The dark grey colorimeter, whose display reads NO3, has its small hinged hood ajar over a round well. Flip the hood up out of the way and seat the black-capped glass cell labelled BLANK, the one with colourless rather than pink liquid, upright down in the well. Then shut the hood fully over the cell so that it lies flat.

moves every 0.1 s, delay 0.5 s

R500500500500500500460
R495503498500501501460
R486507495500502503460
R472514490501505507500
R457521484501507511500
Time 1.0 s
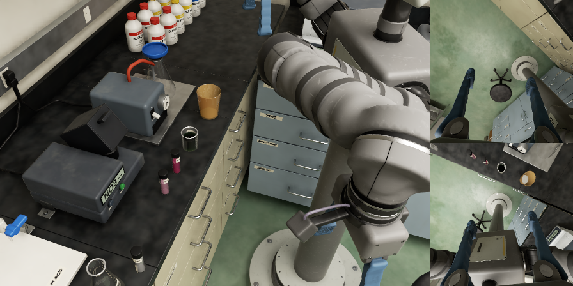C544 R526613474500600500481500598124e532575552 L546634319500600500484500599124e531593397

R446527480501509514460
R440530479501510516500
R438531478500510516500
R438530478500510517500
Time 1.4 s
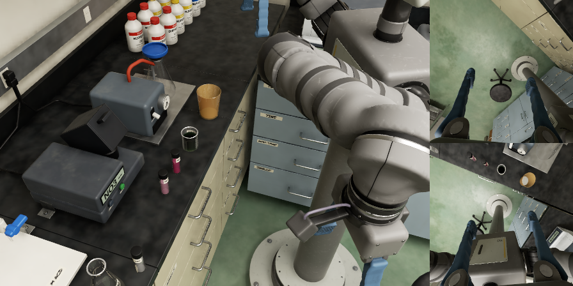C544 R525613473499600500482500598124e532575552 L546634319500600500484500599124e531593397

R438531478500510517500
R438530478501510517500
R438530478501510517500
R438530478501510517500
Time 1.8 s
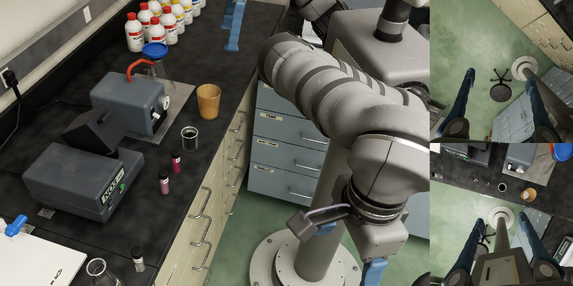C544 R507623467484599503493496600084e528577547 L546634319500600500484500599124e531593397

R438530478500510517500
R438530478500510517500e482521465
R438530478500510517500e482523463
R438531478501510517500e483525460
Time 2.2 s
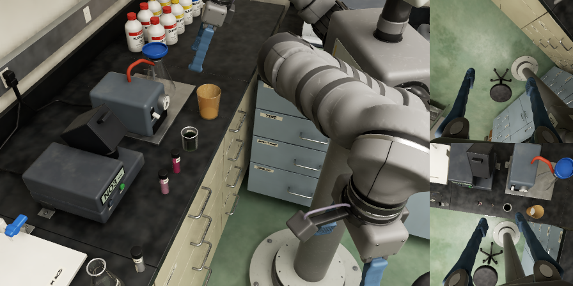C544 R486633460467594507505494600068e522580538 L546634319500600500484500599124e531593397

R438531479501510517500e485527459
R438532481501510517500
R442533486500508515500
R448535493500505511500
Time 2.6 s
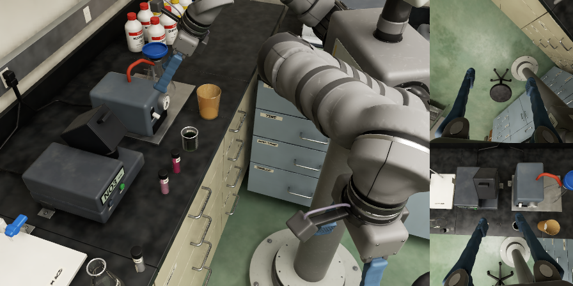C544 R466643453452587513518495598068e517585527 L546634319500600500484500599124e531593397

R458531499
R469526502500501504500
R480518503
R489511502
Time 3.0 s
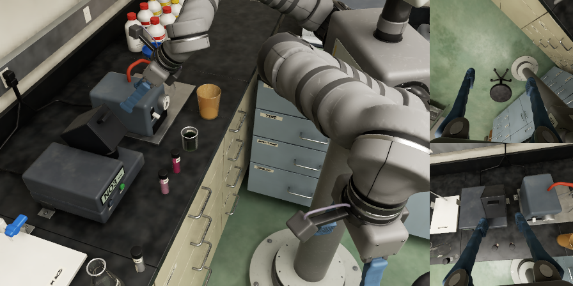C544 R445653446440577521530498595068e511594513 L546634319500600500484500599124e531593397

R494506502
R497503501
hold
hold
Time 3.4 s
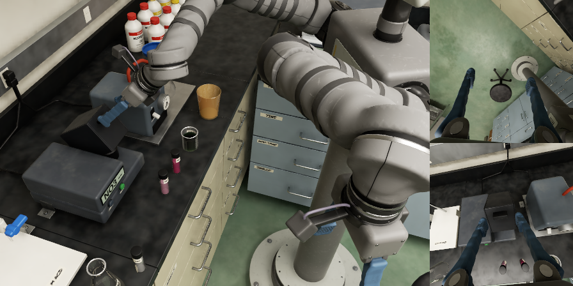C544 R432663446435572524534500594068e508603506 L546634319500600500484500599124e531593397

hold
R497503501
R494506501
R491508502
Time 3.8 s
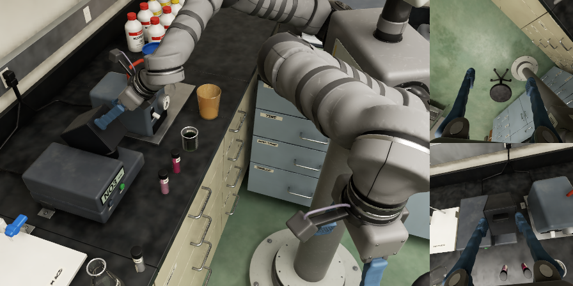C544 R430665446434572524534500594068e507606506 L546634319500600500484500599124e531593397

R491508502
hold
R497503501
hold
R500500500500500500469
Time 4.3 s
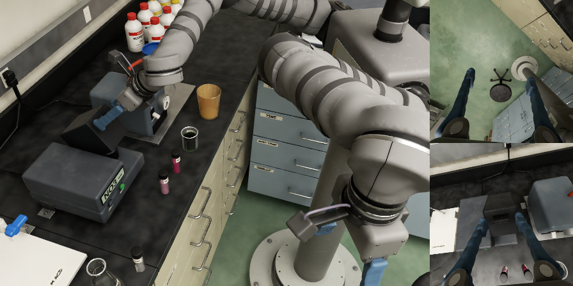C544 R429666447434572523534500594068e507606506 L546634319500600500484500599124e531593397

R500500500
hold
hold
hold
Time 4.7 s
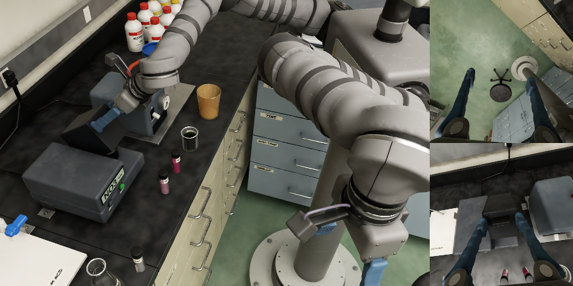C544 R427668447434572523534500594068e506608506 L546634319500600500484500599124e531593397

hold
R499500500
R495498502500500500494
R489495504500500501500
R477490508501500502500
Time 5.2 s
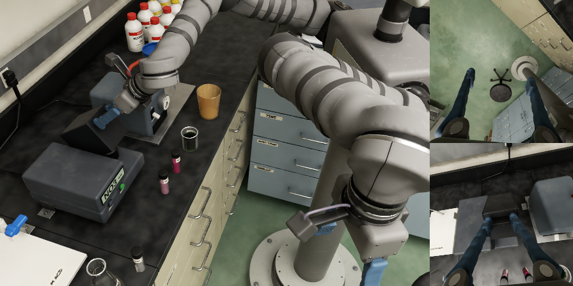C544 R427668447434572523534500594042e506608506 L546634319500600500484500599124e531593397

R466488512501500503500
R456488515501500504500
R450491517501500505500
R447496518502500505500
R446502518502500505500
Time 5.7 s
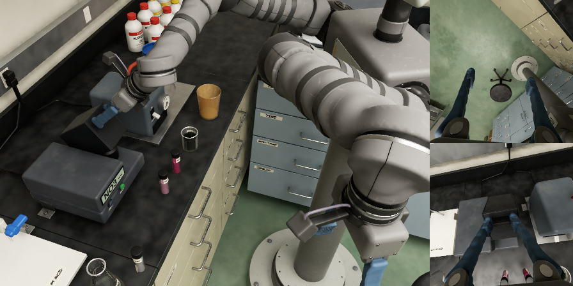C544 R426668448435572523533500594041e506608506 L546634319500600500484500599124e531593397

R449507517502500505500
R453511516502500505500
R463511512501500505500
R474509509501500504514
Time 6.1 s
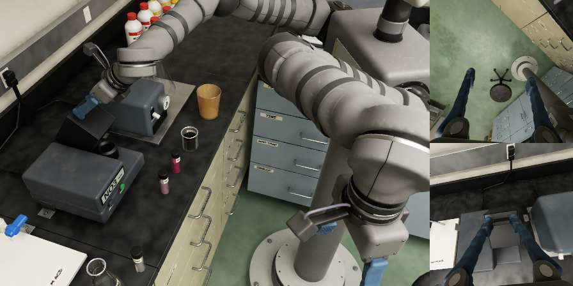C544 R411663453432570524533500594041e505611504 L546634319500600500484500599124e531593397

R486505505
hold
R497500501
hold
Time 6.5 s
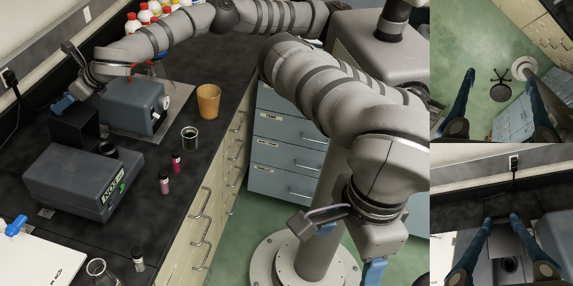C544 R395666459430567525533500594042e505620497 L546634319500600500484500599124e531593397

hold
hold
hold
R507496497500498500500
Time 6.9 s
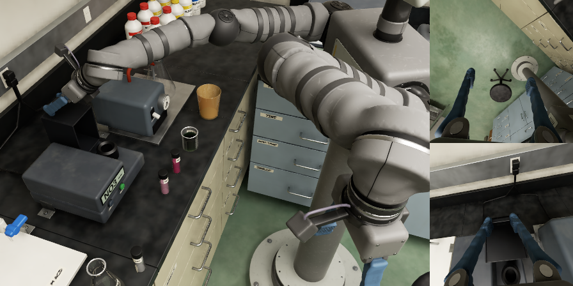C544 R390667460428565525533500594045e506626491 L546634319500600500484500599124e531593397

R516492492500495500500
R531487482500490500500e493470544
R542486472500487499500e496468544
R548489460500485498500e499474531
R547494452500485498500
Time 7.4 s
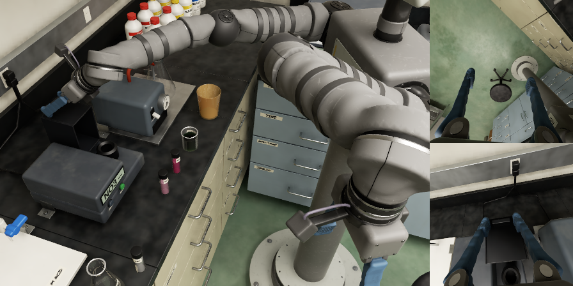C544 R390667460428564525533500594056e506626491 L546634319500600500484500599124e531593397

R543501445500485498500
R539507442500486498500
R537510440500484498500
R536512439500482498500
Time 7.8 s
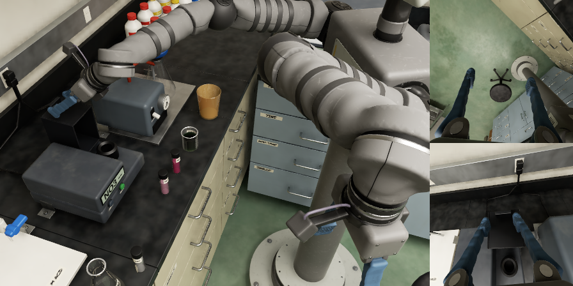C544 R397664455426564519525500597056e504618503 L546634319500600500484500599124e531592397

R535513439500481499500
R534514439500481499500
R534514439500482499500
R533514439500483498500e504514476
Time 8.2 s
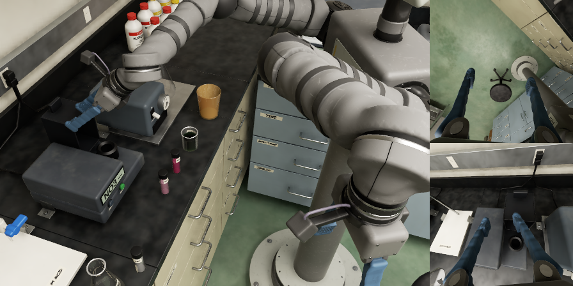C544 R410663441425565508510499599056e505613505 L546634319500600500484500599124e531593397

R533514439500483498500e505516474
R533515440500483499500
R534515439500483499500
R533516440500483499500
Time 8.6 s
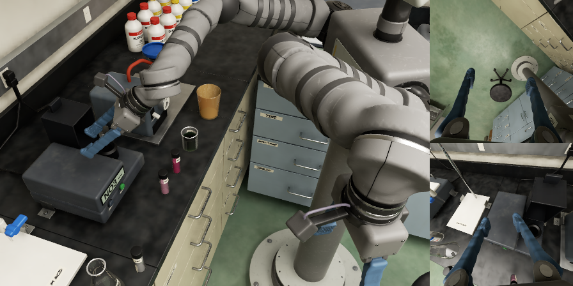C544 R423668418426566492488499599056e505615500 L546634319500600500484500599124e531593397

R533521441500483499500
R531527444500483499500
R529536450499482499500
R525542456499483499500
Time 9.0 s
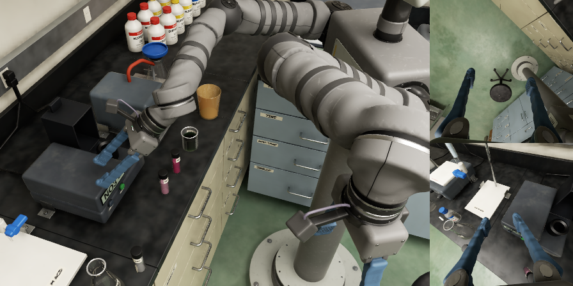C544 R434672398430568478469499595056e507619491 L546634319500600500484500599124e531593397

R519541468499485499500
R513533478500489500500
R506520488
R503510495500497500500
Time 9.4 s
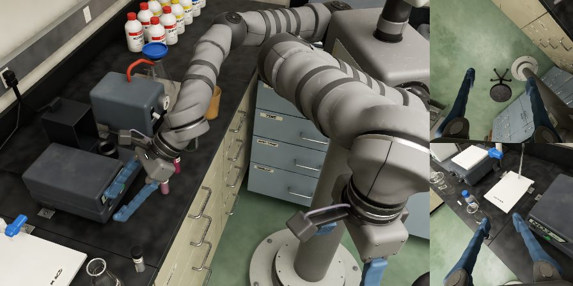C544 R445679379436569466452499587056e510625481 L546634319500600500484500599124e531593397

hold
hold
hold
hold
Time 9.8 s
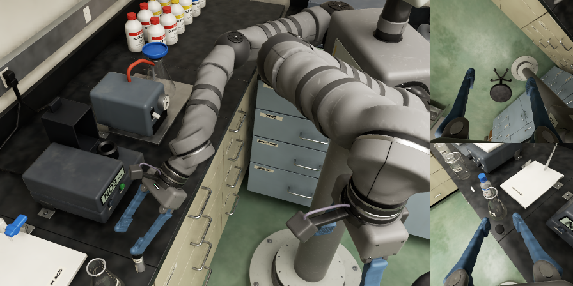C544 R452692366444569455437500578056e513635475 L546634319500600500484500599124e531593397

R500506500
R500512500
R500521499
R500525499
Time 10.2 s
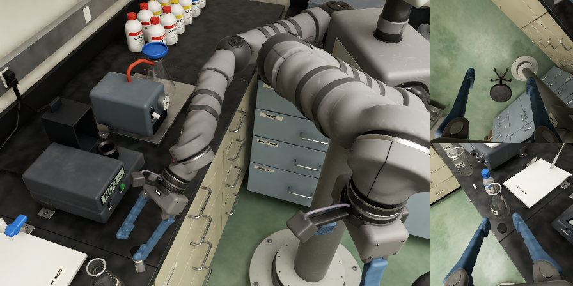C544 R452694365445569454435500576056e513637474 L546634319500600500484500599124e531593397

R500525499e502519498
R500521500
R500513500
hold
hold
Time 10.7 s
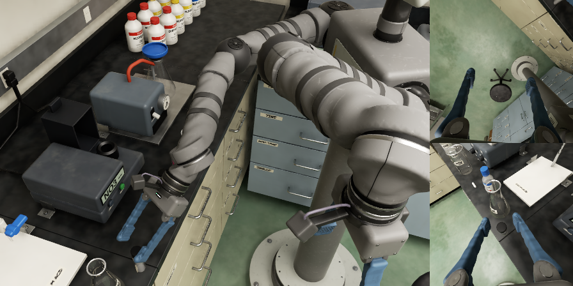C544 R452697365445570454435500576056e513639474 L546634319500600500484500599124e531593397

R501501500500500500460
hold
hold
R500500500
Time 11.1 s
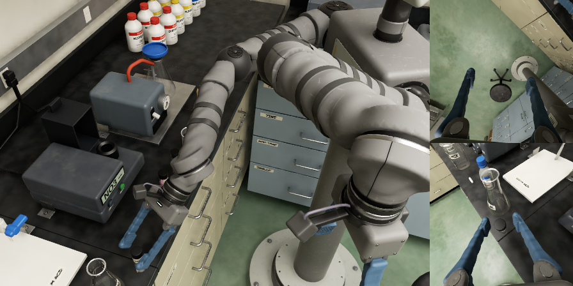C544 R452705365445570454435500576056e514644473 L546634319500600500484500599124e531593397

hold
hold
hold
hold
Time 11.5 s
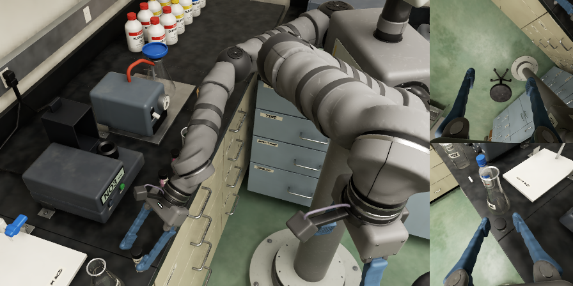C544 R453705365445569454435500576052e514644473 L546634319500600500484500599124e531593397

R500489500500500500490
R500477500
R499458500
R499443500
R499433501
R499430503
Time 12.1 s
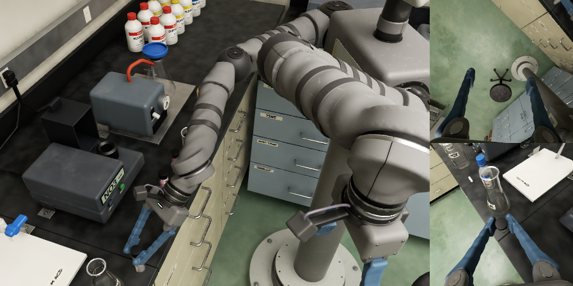C544 R453705365445570454435500576023e514644473 L546634319500600500484500599124e531593397

R495437513500504500500
R489447526500509500500
R483466542500515500500e492472524
R477481555500520500500e489478529
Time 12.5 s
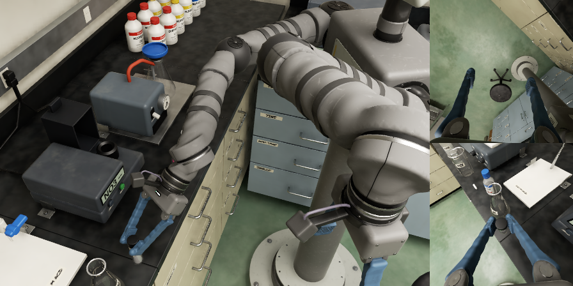C544 R452692365445569454435500576023e513637474 L546634319500600500484500599124e531593397

R474493564500523499500e489483531
R472498568500525499500e490484530
R472500570500525500500e492485528
R472501570501526500500e494486526
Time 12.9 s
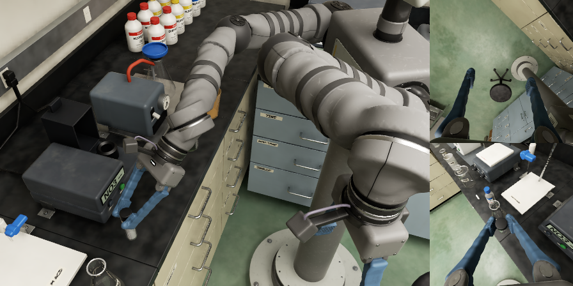C544 R450671370442569457440500580023e512624477 L546634319500600500484500599124e531593397

R472500570501526500500
R472500570501525499500
R472500570501525500500
R473500570501525500500
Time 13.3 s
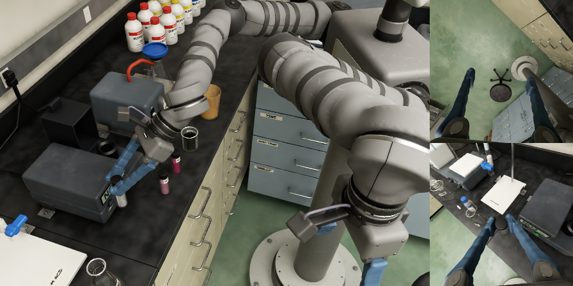C544 R442668390434569472462501592023e509617487 L546634319500600500484500599124e531592397

R474500569500525500500
R474501569500525500500
R475507565500524500500e496504512
R478513557501522500500
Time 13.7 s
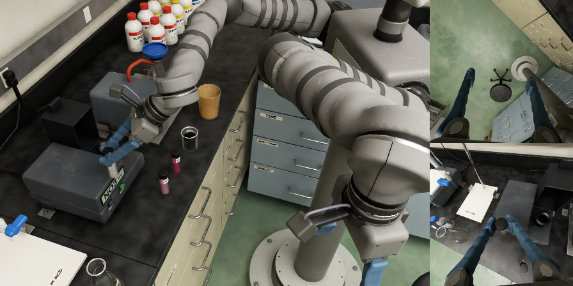C544 R434668411429569490486500599023e507613496 L546634319500600500484500599124e531592397

R486520539501515499500
R492521521
R497518508
R499513502
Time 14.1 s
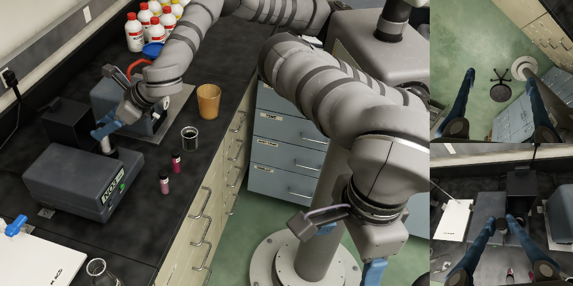C544 R425668434429569510514501599023e506610502 L546634319500600500484500599124e531592397

hold
R501504500
hold
hold
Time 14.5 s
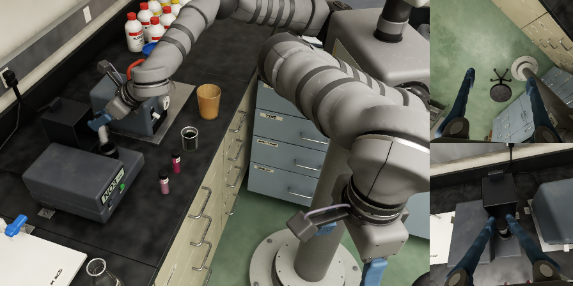C544 R420675449433570524533500594023e505613505 L546634319500600500484500599124e531593397

hold
hold
R501508501
R501516501
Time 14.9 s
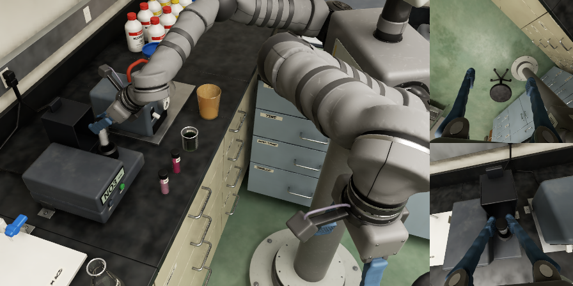C544 R420677449433570524534500594023e504615505 L546634319500600500484500599124e531593397

R501526501
R501530501
R501527500
R500521500
R500512500
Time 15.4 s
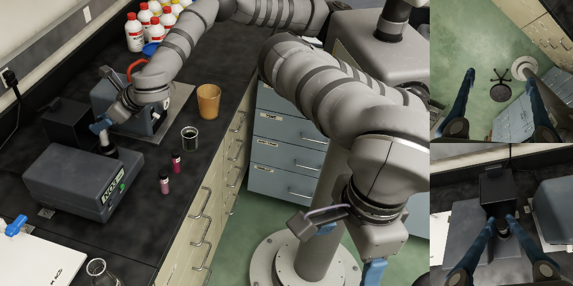C544 R420678450433570524534500594023e504615505 L546634319500600500484500599124e531593397

hold
hold
hold
R500501500500500500529
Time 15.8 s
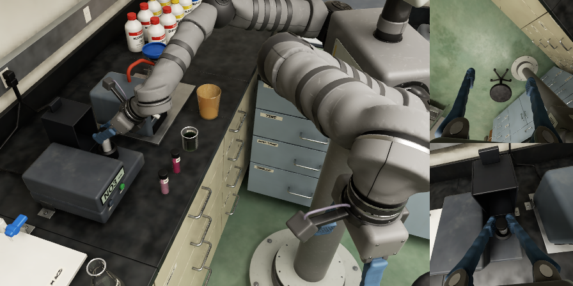C544 R420687450433570524534500594023e503620505 L546634319500600500484500599124e531593397

hold
hold
hold
hold
hold
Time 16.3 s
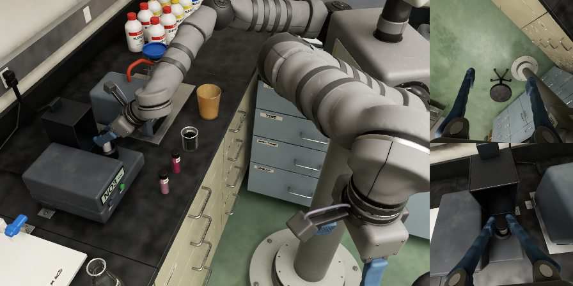C544 R420689450432570524533500594023e503621505 L546634319500600500484500599124e531593397

R500494500
R500484500500500501500
R501468500
R501450500500500502500
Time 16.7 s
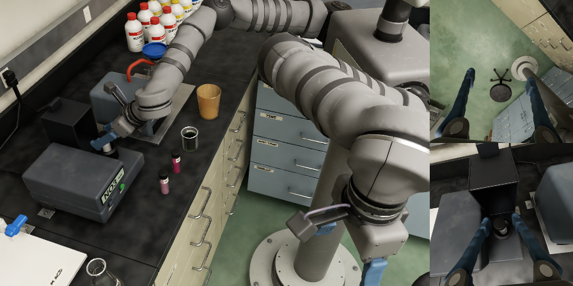C544 R420690450433570524534500594052e503622505 L546634319500600500484500599124e531593397

R494439502501500502516e507471503
R483436505501500503500
R467449511501500503500
R451469516501500503500
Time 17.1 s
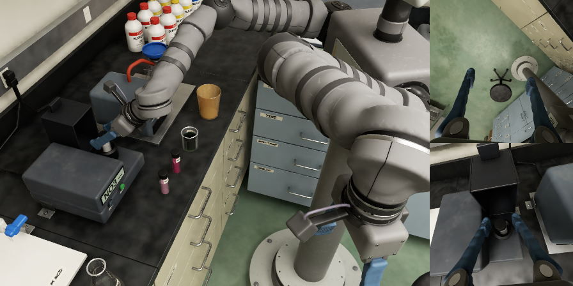C544 R420688450432569524533500594052e503621505 L546634319500600500484500599124e531593397

R442489520501500503500
R439503521501500503500
R447511518
R459515514
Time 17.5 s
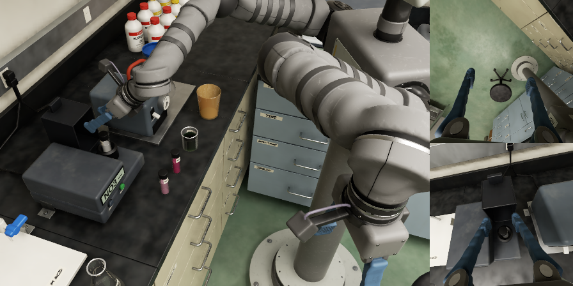C544 R418670450431568524533500594052e505612506 L546634319500600500484500599124e531593397

R474514509
R486510505
hold
hold
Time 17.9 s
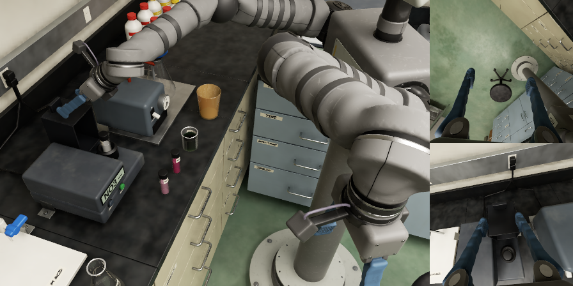C544 R404663455429566525534500594068e505616500 L546634319500600500484500599124e531593397

hold
hold
R500500500500500500470
hold
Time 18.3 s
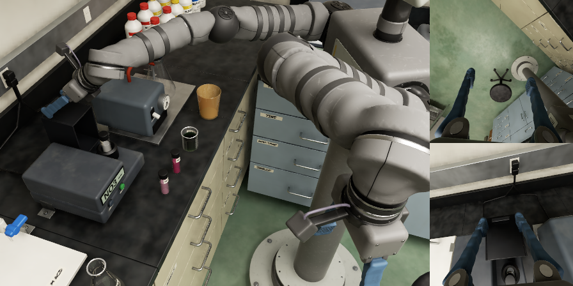C544 R391667460428565525533500594068e505625492 L546634319500600500484500599124e531593397

hold
hold
hold
hold
